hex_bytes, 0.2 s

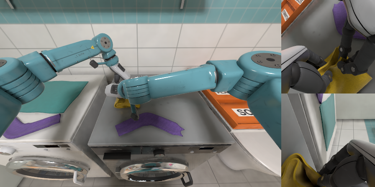R -102 295 350, 5 70 71, -98 -10 16, 0, tips 15 37 126, 21 51 126, 5 50 125. L -109 307 402, -27 96 0, -96 -27 2, 0, tips 21 -60 112, 22 -77 129, 4 -66 126. Base. Head 0 40. Camera 395, 0 65 76, 100 0 0

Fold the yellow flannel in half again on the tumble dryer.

81075482C7A97D583BFFF80080080080080080080080080080273D80F6E27E781EFFF800800800800800800800800800800800800800800
